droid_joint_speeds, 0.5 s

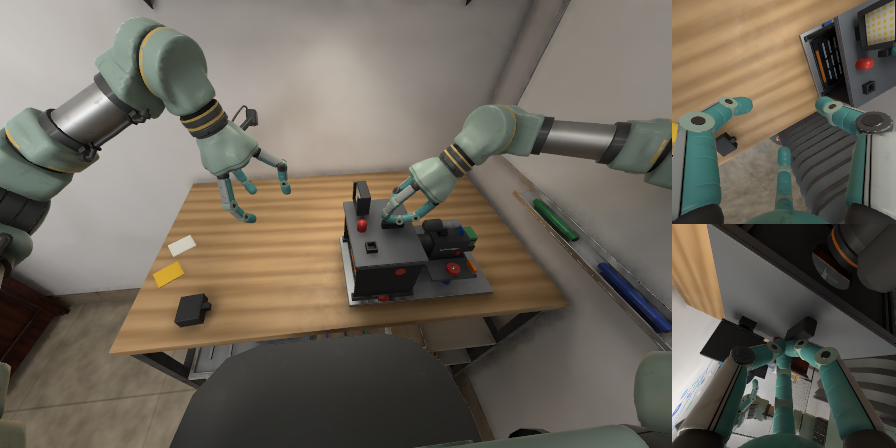R joints 108 54 -111 105 -67 63 18, 477 -162 973, 0 64 -77, -100 0 0, 0, tips 0 -4 146, 3 5 145, -6 3 146. L joints 91 33 -66 102 -121 120 -54, 486 98 1036, 3 -29 -96, 10 -95 29, 80, tips 0 48 147, 42 -24 146, -42 -24 146. Torso joints 305. Base. Head -6 46. Camera 104 -8 1342, 69 -7 -72, -10 -100 0

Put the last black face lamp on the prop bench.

[0.00, 0.00, 0.00, 0.00, 0.00, 0.00, 0.00, 0.61, 0.000, 0.000, 0.000, 0.000, 0.000, 0.000, 0.000, 0.000, 0.000, 0.32, -0.68, -0.33, -0.75, -0.05, 0.16, -0.24, 0.44, 0.000, 0.000, 0.000, 0.000, 0.000, 0.000, 0.000, 0.000, 0.000, 0.000, 0.000, 0.000, 0.000, 0.00, 0.00]
